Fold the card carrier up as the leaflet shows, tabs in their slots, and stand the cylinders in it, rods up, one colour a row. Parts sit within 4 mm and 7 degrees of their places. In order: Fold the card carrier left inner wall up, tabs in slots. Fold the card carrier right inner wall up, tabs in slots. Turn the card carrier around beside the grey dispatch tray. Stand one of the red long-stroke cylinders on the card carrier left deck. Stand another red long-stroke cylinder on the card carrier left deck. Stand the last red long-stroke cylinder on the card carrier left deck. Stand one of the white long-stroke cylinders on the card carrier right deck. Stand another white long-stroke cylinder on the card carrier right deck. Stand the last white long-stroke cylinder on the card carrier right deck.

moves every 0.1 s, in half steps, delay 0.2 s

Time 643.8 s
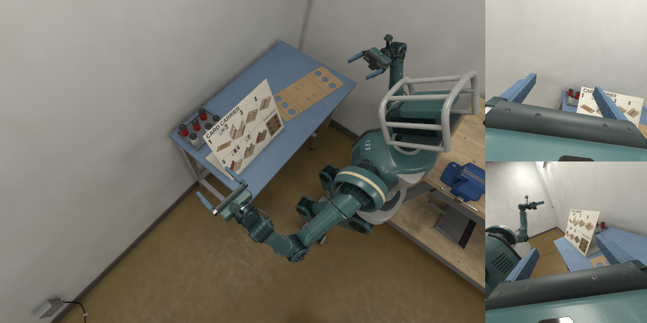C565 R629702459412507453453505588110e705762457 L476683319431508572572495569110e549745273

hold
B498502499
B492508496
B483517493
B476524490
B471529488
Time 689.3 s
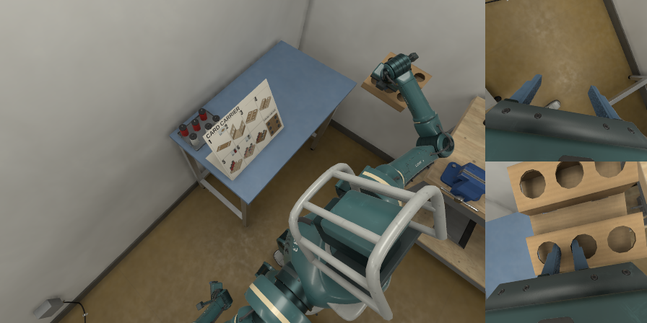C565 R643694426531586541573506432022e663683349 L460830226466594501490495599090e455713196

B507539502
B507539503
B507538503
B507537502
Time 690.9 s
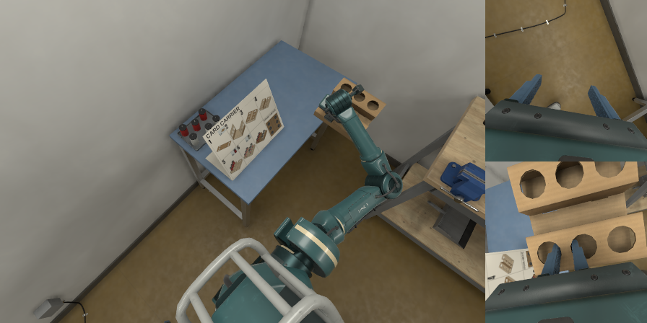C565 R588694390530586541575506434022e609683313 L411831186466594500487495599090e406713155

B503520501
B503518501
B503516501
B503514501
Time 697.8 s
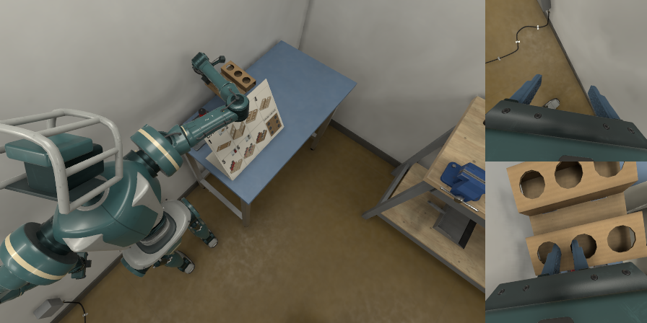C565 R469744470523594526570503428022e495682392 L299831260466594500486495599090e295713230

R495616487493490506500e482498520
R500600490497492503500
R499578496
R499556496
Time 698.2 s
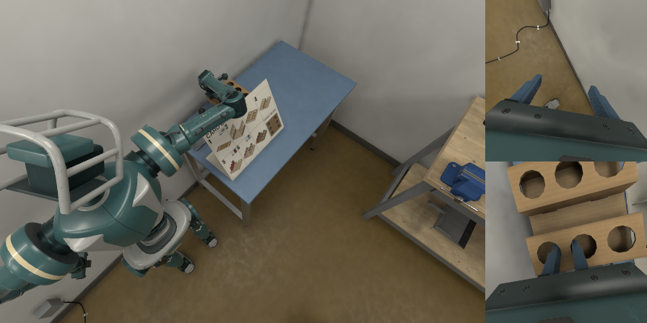C565 R469766467519596522574501432022e493683395 L298830260466594500486495599090e295713230

R500534498498500500512
R500518500
hold
hold
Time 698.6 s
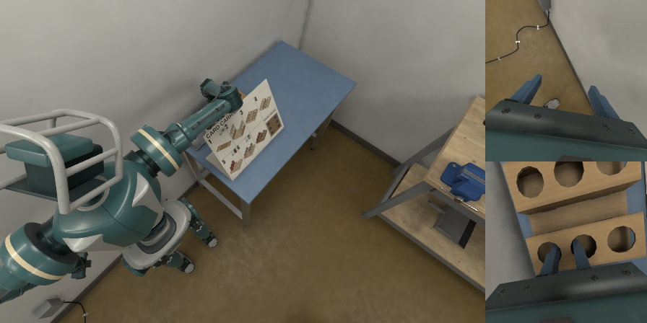C565 R469777467518596521574501433034e488682401 L299831260466594500486495599090e295713230

R500492500500500500510
R500464500e515494486
R498432498502498500510
R489424488503488497500
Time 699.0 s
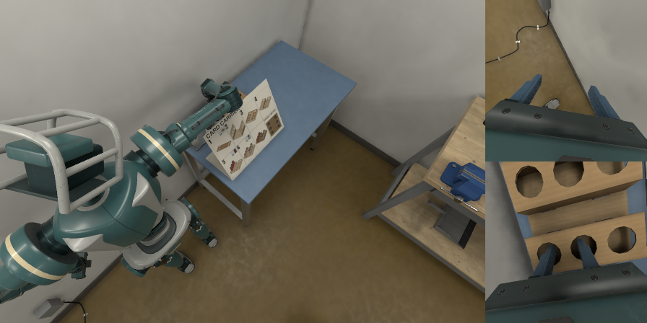C565 R469776467518596521574501433044e488682401 L298831260466594500486495599090e295713230

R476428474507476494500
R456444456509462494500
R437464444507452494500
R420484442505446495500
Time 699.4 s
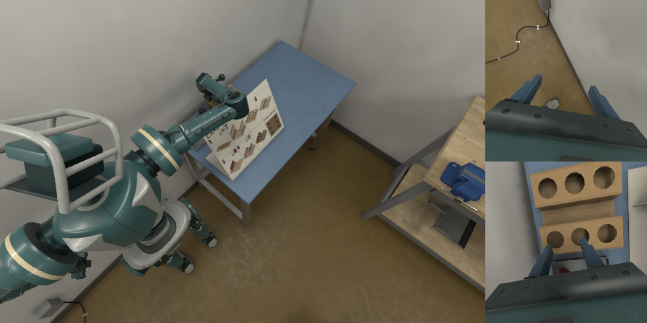C565 R463759462517594528585501447053e497681390 L298831260466594500486495599090e295713230

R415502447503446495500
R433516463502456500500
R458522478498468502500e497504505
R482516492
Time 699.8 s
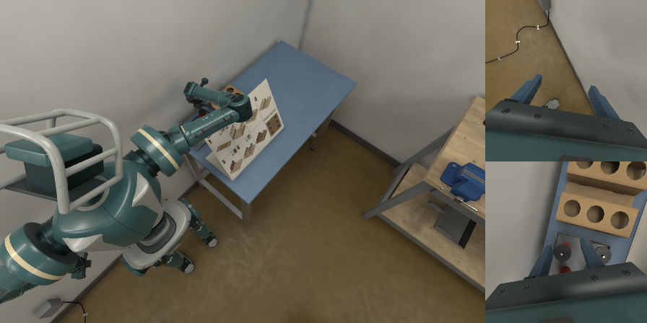C565 R447758451508593536598499482053e498679389 L298831260466594500486495599090e295713230

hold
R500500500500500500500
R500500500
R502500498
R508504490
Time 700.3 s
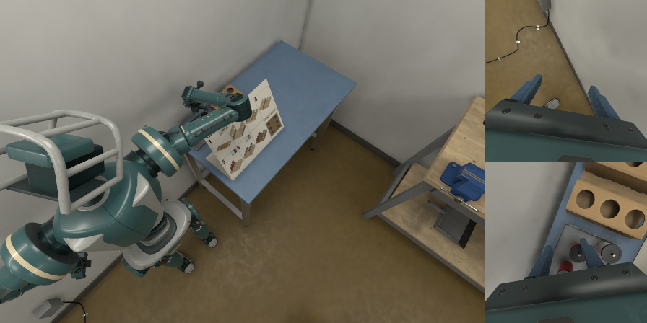C565 R445760450505593536599500488053e498680389 L298831260466594500486495599090e295713230

R517508482
R522508477
R520510479
R512522487
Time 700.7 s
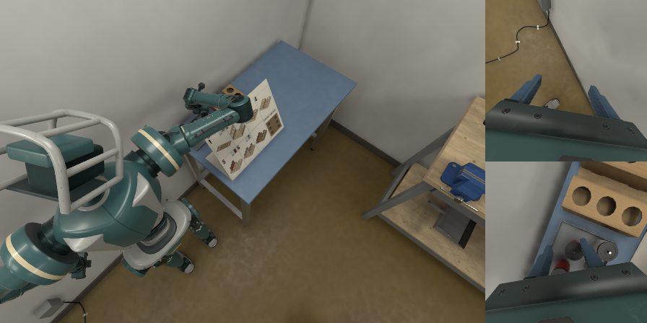C565 R448762447505593536599500488053e500679386 L298831260466594500486495599090e295713230

R503536495
R500542500
R500538500500500500481
R500524500
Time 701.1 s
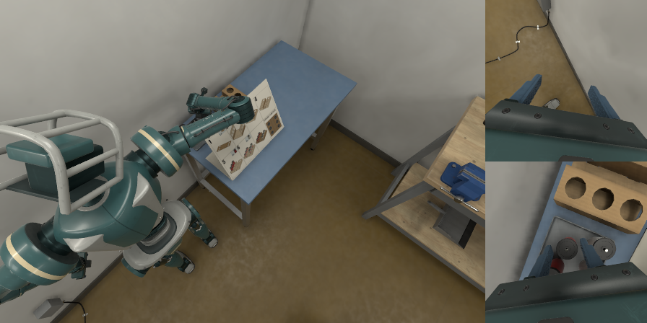C565 R449768445505593536599500488053e499679387 L299831260466594500486495599090e295713230

hold
hold
R502496500498500502500
R503474503497502505500e514504479
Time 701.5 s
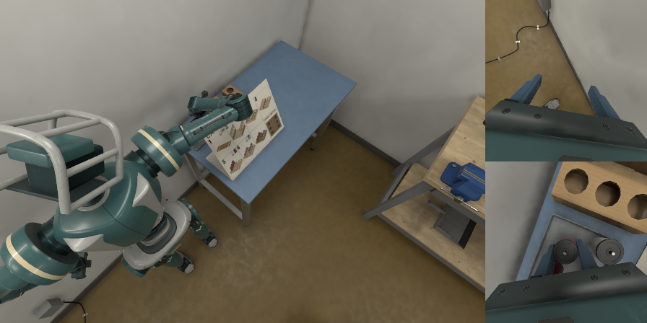C565 R449771445505593536599500488039e498679389 L298831260466594500486495599090e295713230

R509452514494504511493
R533438540488514521504
R565440566483524526500e515502474
R590456577482532522500e504512491
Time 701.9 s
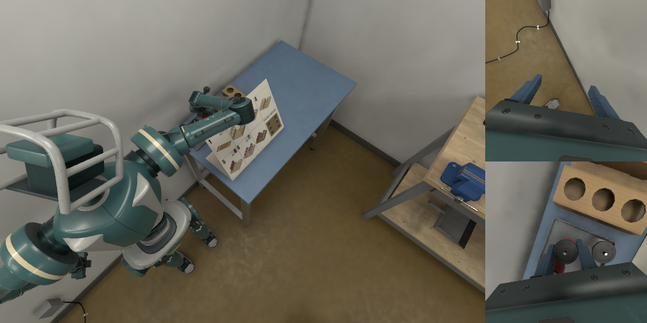C565 R452763449498595531598508483039e501679383 L298831259466594500486495599090e295713230

R607474577486538511500e493508514
R619486570491544498500e487500523
R628492561497546486500e485498526
R636496553503550477500e484496528
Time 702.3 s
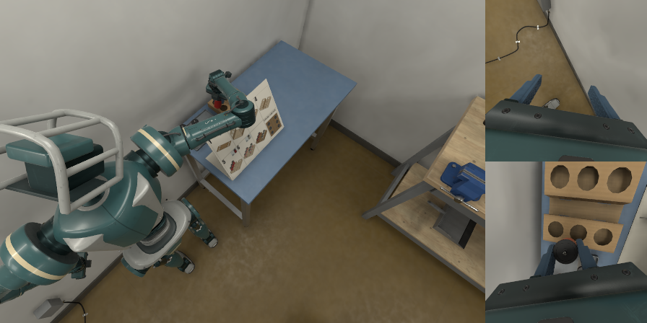C565 R475756464495597522589514456039e500681384 L299831260466594500486495599090e295713230

R636504542508552470500e483494526
R602518527510542471500
R560526514509528476500
R528520504
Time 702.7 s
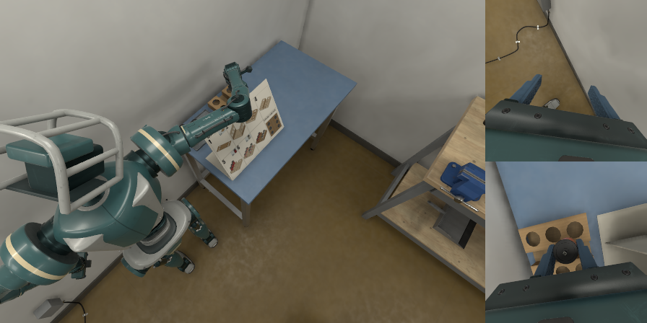C565 R499756473517596523571504430039e498680389 L299831260466594500486495599090e295713230

hold
hold
hold
R502508500
